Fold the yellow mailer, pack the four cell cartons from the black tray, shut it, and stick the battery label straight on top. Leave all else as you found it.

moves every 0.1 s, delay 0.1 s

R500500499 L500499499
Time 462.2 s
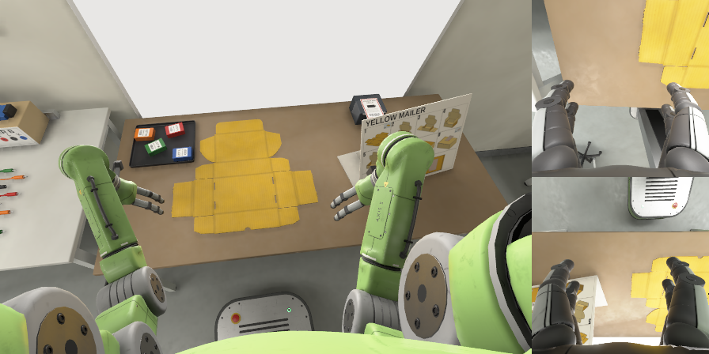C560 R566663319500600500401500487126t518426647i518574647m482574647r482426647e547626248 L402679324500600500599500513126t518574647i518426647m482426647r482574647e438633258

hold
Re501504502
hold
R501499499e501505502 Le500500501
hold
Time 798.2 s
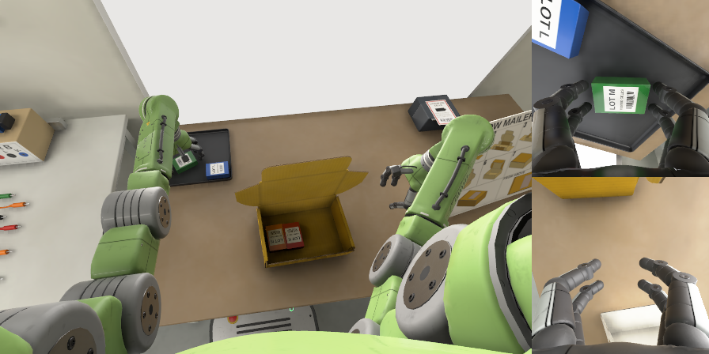C560 R590663329483599498486500599053t518466647i518535646m482535646r482465647e558611267 L429685371496600506416500445090t519553647i518447647m482447647r482553647e442610292

Lt500494500i500504500m500505500r500496500
hold
Lt500496500i500504500r500496500
Li500504500m500504500r500496500
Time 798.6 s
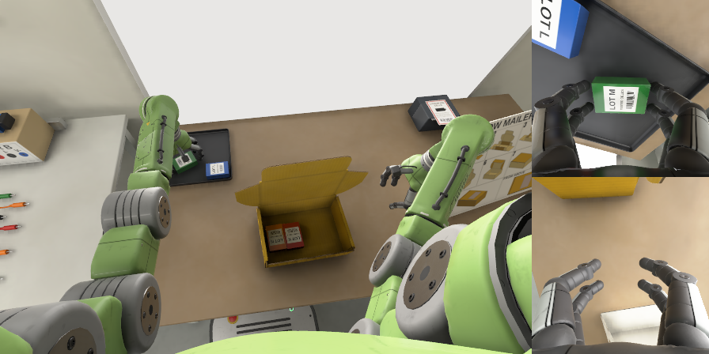C560 R590663329483599498486500599053t518466647i518535646m482535646r482465647e558611267 L429685371496600506416500445082t519548647i518450647m482451647r482550647e442610292

Lt500492500i500514500m500514500r500486500
Lt500502500i500501500m500501500r500499500
Lt500496500i500508500m500508500r500492500
Lt500488499i500518497m500520497r500480497
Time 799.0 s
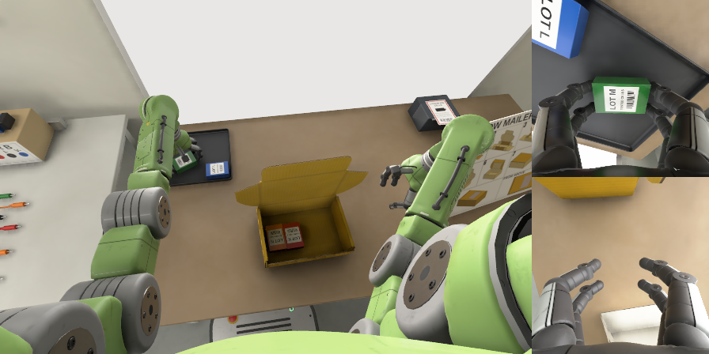C560 R590663329483599498486500599053t518466647i518535646m482535646r482465647e558611267 L429685372496600506416500445075t519547647i518456647m482456647r482545647e442610292

Lt500478497i500531494m500532493r500468494
hold
Lt500484498i500524496m500526495r500473495
Lt500488499i500519497m500520497r500479497
Lt500491499i500514498m500516498r500483498
Lt500493500i500512499m500513499r500486499
Lt500494500i500510499m500512499r500487499
hold
Lt500491499i500514498m500515498r500483498
Lt500489499i500516498m500518498r500480498
Li500517498
L499496499t500490499i500516498m500517498r500481498
L500491499t500491499i500514498m500516498r500483498
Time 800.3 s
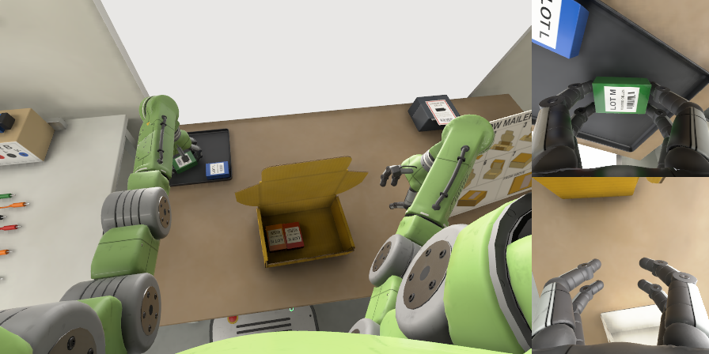C560 R590663329483599498486500599053t518466647i518535646m482535646r482465647e558611267 L429685371496600506416500445070t519544647i518458646m482458647r482544647e442610292

L501485497m500515498r500484498
L504481493t500492500i500513499m500514499r500485499
Re500499501 L506479489i500512499e503502490
L507477488t500493500m500513499
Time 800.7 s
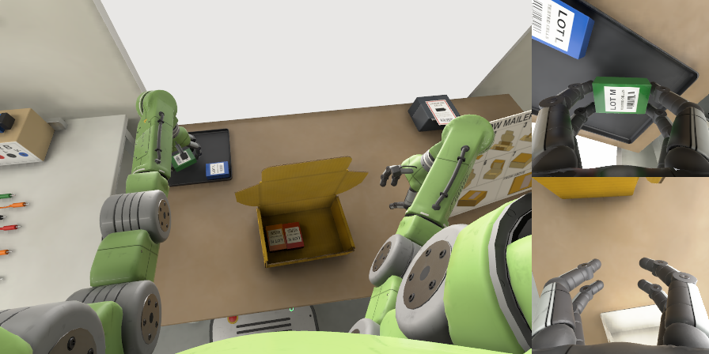C560 R590663329483599497486500599053t518466647i518535646m482535646r482465647e558611267 L430678370496600507416501445070t519545647i518458646m482458647r482544647e442610290

L505482490t500492499i500513499m500515498r500484498
L502491494t500490499i500515498m500517498r500482498
Li500516498m500518498r500481498
Li500515498m500517498r500482498
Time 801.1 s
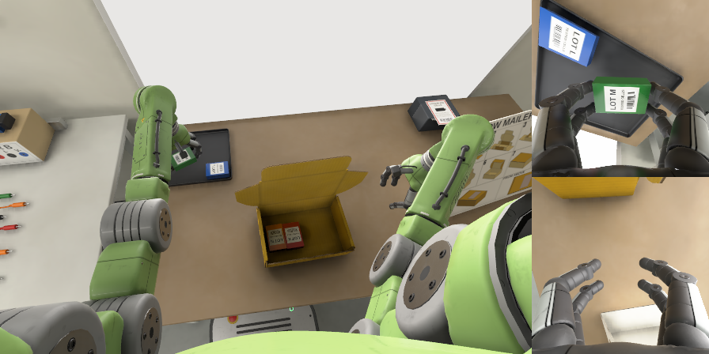C560 R590663329483599498486500599053t518466647i518535646m482535646r482465647e558610267 L432673367496600507416501445070t519544646i518458646m482458647r482544647e443610286

Lt500491499m500516498r500483498
L501499497500504500500t500492500i500513499m500515499r500484499
L504497492500512500500m500514499
L506497488500517500500i500512499r500485499
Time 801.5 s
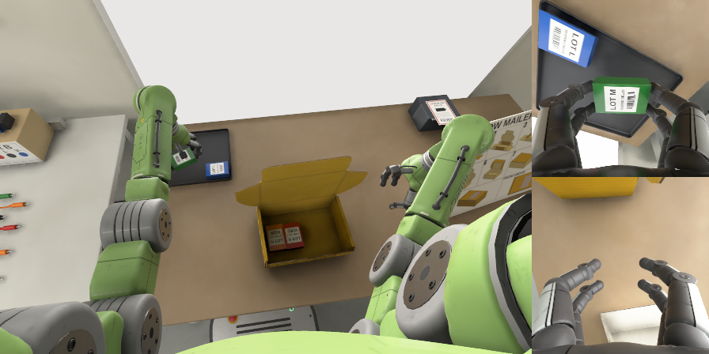C560 R590663329483599498486500599053t518466647i518535646m482535646r482465647e558610267 L432673366497600506414500449070t519544647i518458647m482458647r482544647e443610285

L507498486500518500500i500514499m500515498r500483498
L507498487499518500500t500490499i500516498m500517497r500481497
L507497488499519500500t500489499i500517498m500518497
L506498488499519499500m500518498
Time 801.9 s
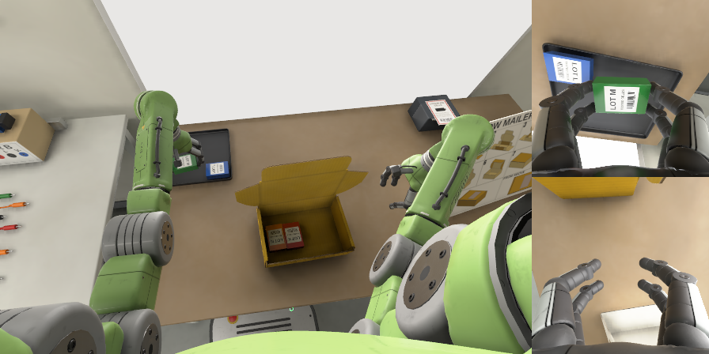C560 R590663329483599498486500599053t518466647i518535646m482535646r482465647e558610267 L435672361498600507403500474070t519544647i518458647m482458646r482544647e444612281

L506497487500518499500t500491499i500515498m500517498r500483498
L506497487500518500500i500514499m500515499r500484499
L506497488499518500500t500492500i500513499m500514499r500485499
L507497488499518500500t500493500i500512499r500486499
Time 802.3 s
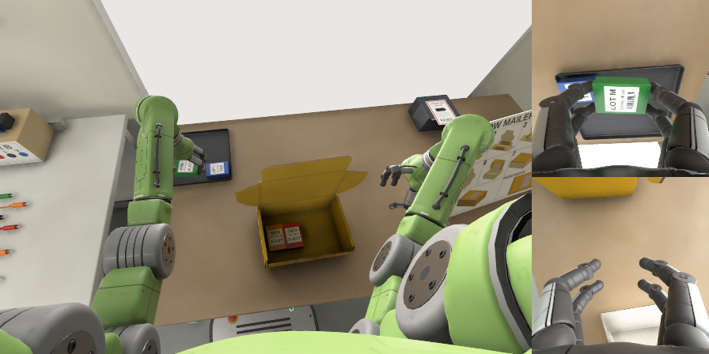C560 R590663329483599498486500599053t518466647i518535646m482535646r482465647e558610267 L438671356500600507400500501070t519544647i518458647m482458647r482544647e445614276

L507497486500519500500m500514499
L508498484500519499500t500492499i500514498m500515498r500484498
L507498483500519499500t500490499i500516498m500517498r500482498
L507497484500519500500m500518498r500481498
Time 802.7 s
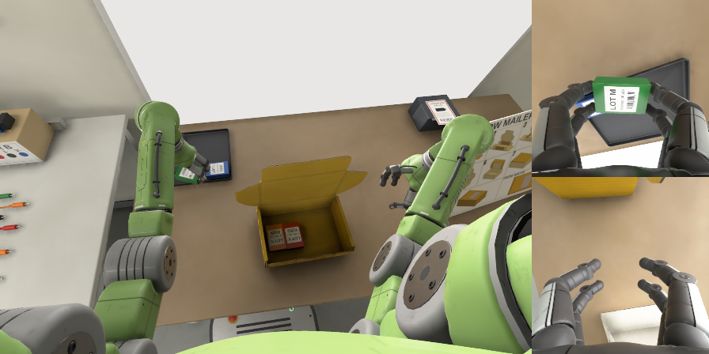C560 R590663329483599498486500599053t518466647i518535646m482535646r482465647e558610267 L442670350503600506405501532070t519544647i518458647m482458647r482544647e446617269

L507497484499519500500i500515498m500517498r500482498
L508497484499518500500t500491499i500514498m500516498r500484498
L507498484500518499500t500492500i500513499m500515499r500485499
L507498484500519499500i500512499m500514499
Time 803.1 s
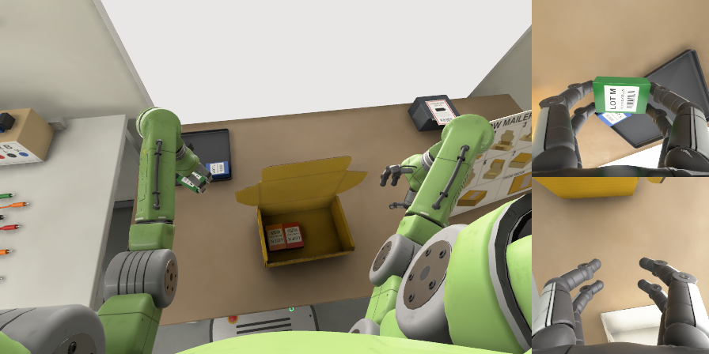C560 R590663329483599498486500599053t518466647i518535646m482535646r482465647e558610267 L445669343504600505417501556070t519544647i518458647m482458647r482544647e447618264

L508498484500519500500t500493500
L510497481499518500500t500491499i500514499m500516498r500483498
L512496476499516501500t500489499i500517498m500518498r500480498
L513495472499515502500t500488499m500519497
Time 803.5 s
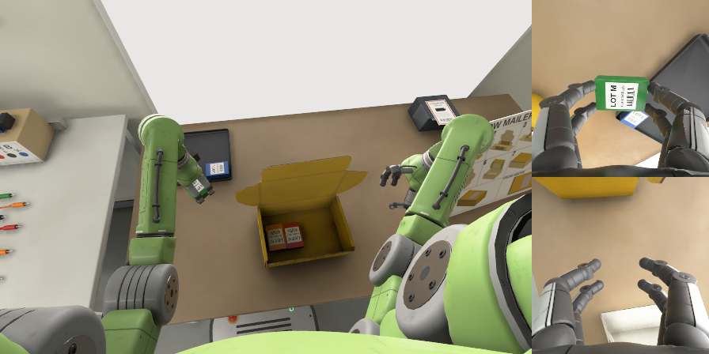C560 R590663329483599498486500599053t518466647i518535646m482535646r482465647e558610267 L449668337505600504433501574070t519544647i518458647m482458647r482544647e448619259

L514495471498515502500t500489499
L514494472498515501500t500490499i500515498m500517498r500482498
L514494474498514501500t500491499m500516498r500483498
L514495474498514502500t500492499i500514498m500515498r500484498
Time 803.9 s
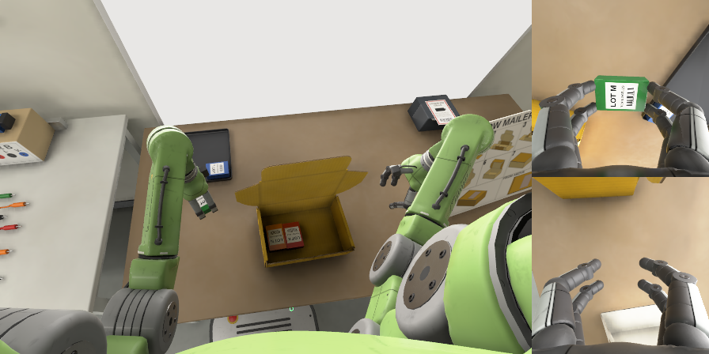C560 R590663329483599498486500599053t518466647i518535646m482535646r482465647e558611267 L455666325503600501451500587070t519544647i518458647m482458647r482544647e449619250

L515495473498515502500i500513499r500485499
L516494472498513502500i500512499m500514498
L519494473498510503500t500492500
L521493475498508503500
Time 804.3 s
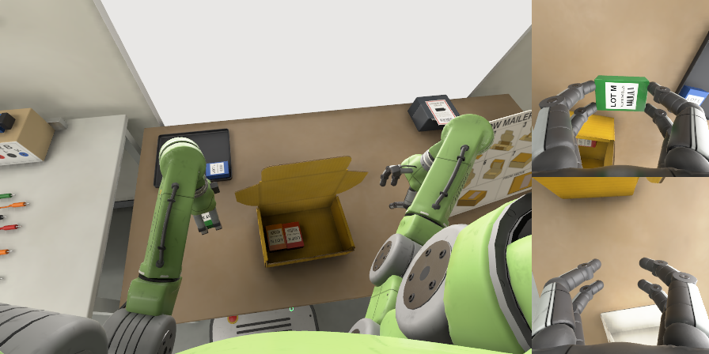C560 R590663329483599497486500599053t518466647i518535646m482535646r482465647e558611267 L461663314499600499469501595070t519545646i518458647m482458647r482544647e450618241

L521493477498507503500
L521493478499506503500t500491499i500513499m500515498r500483498
Re500499500 L522493477499506503500t500490499i500515499m500517498r500482498e496496493
L526494481499505502500r500481498
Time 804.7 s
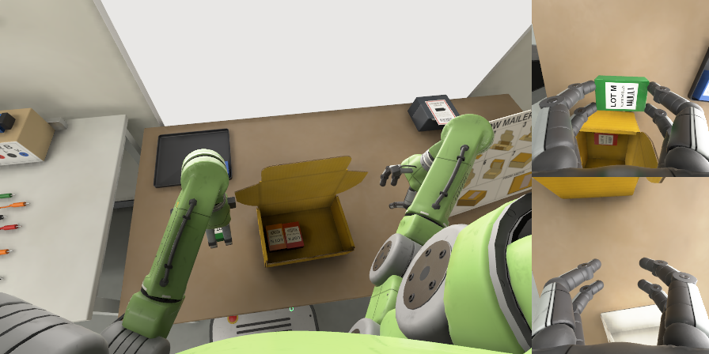C560 R590663330483599497486500599053t518466647i518535646m482535646r482465647e558611267 L470661304494600498479500598070t519544647i518458647m482458646r482544647e448615235

L533496489499503498500r500482498
L537498495500501496500t500491499i500514498m500515498r500484498
L538498498500500495500t500492500i500513499
L539499500500500494500i500512499m500514499r500485499
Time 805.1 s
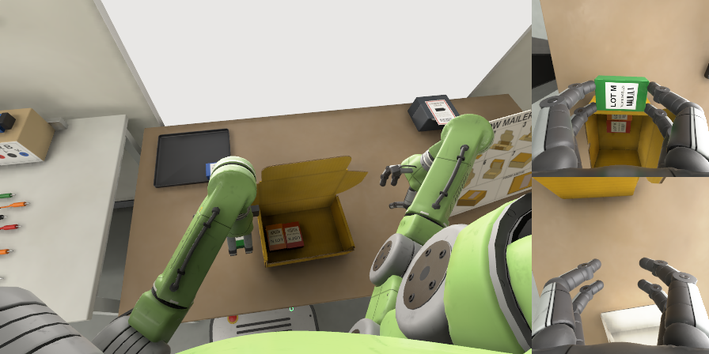C560 R590663330483599498486500599053t518466647i518535646m482535646r482465647e558610268 L485659300496600498483501599070t519544647i518458647m482458646r482544647e448614236

L542500505501500493500
L545501509501500493500t500491499i500513498m500515498r500484498
L546500510501499493500t500490499i500516498m500517498r500481498
L544501509501499495500t500489499m500518498
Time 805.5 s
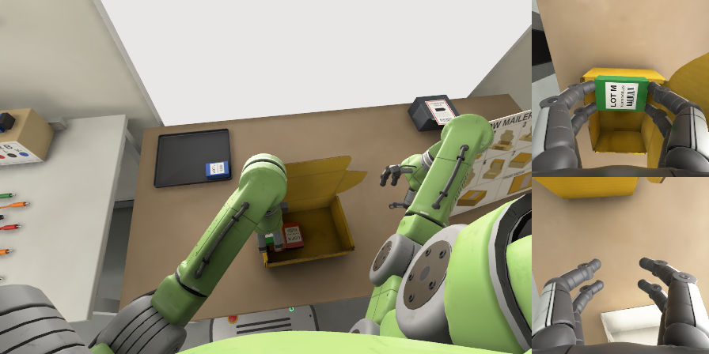C560 R590663330483599498486500599053t518466647i518535646m482535646r482465647e558610267 L503659303504600499483502599070t519544647i518458647m482458647r482544647e453614243

L541504507501500497500t500490499r500482498
L539507506t500491499i500514498m500516498r500483498
L538508506m500515498r500484498
L538507506t500492500i500513499r500485499
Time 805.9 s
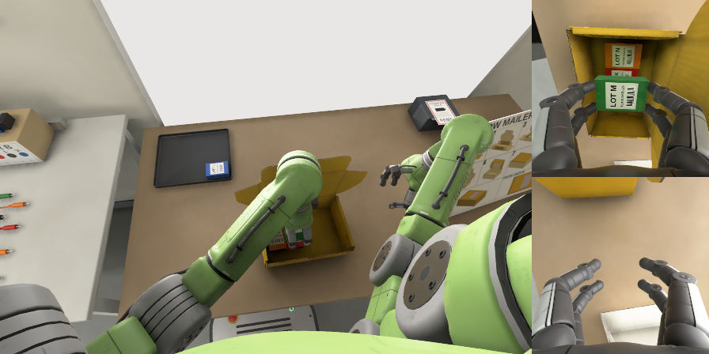C560 R590663329483599498486500599053t518466647i518535646m482535646r482465647e558610267 L520662306506600499483502599070t519544647i518458647m482458647r482544647e462615251

L538507506i500512499m500514499
L530505505t500493500r500486499
L515502502t500491499i500513499m500515498r500484498
Lt500490499i500516498m500517498r500481498
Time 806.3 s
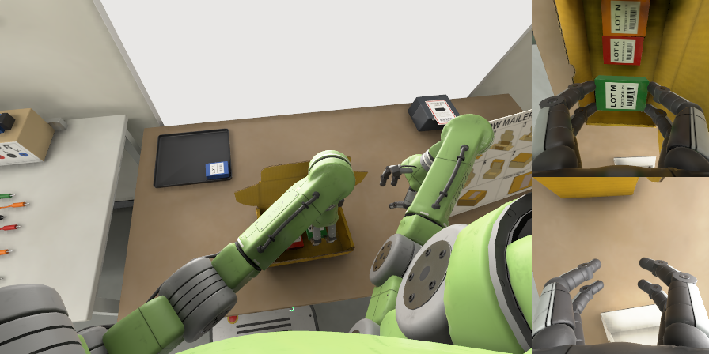C560 R590663329483599498486500599053t518466647i518535646m482535646r482465647e558610267 L534665308506600499483502599070t519545647i518458647m482458647r482544647e472614258

Lt500489499m500518498
Lt500490499
Lt500491499i500514498m500516498r500483498
L500501500t500492500i500513499m500515499r500485499
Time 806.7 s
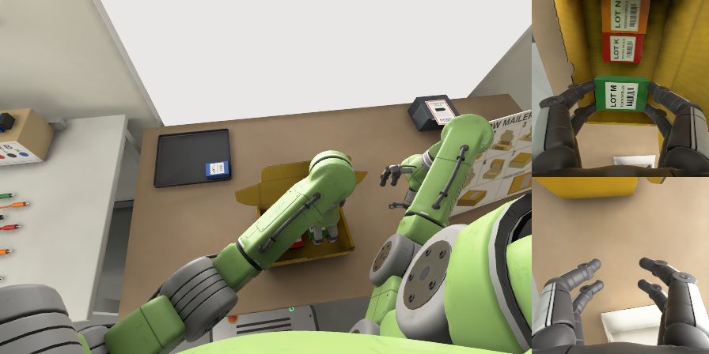C560 R590663329483599498486500599053t518466647i518535646m482535646r482465647e558610267 L535665308507600500483501599070t519544647i518458647m482458647r482544647e473614258

L500509500500500503500i500512499m500514499
L500519499500500506500t500493500
L501524499500500507500t500491499i500514499m500516498r500483498
L501523498500499507500t500489499i500516498m500518498r500481498
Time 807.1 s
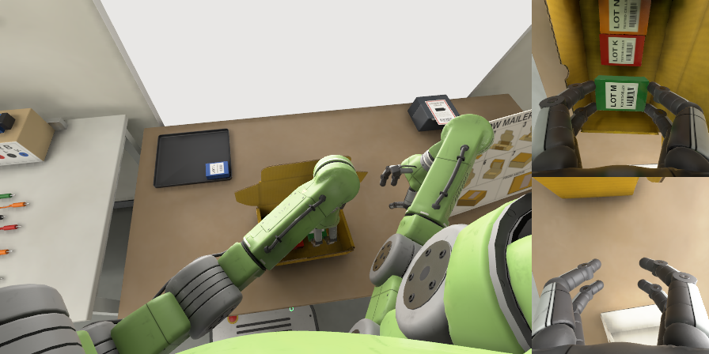C560 R590663329483599498486500599053t518466647i518535646m482535646r482465647e558610267 L535670308502600499483501599070t519545647i518458647m482458647r482544647e474615259

L499518499i500517498m500519498r500480498
L498514499m500518498r500481498
L498512499t500491499i500515498m500517498r500483498
L498511498
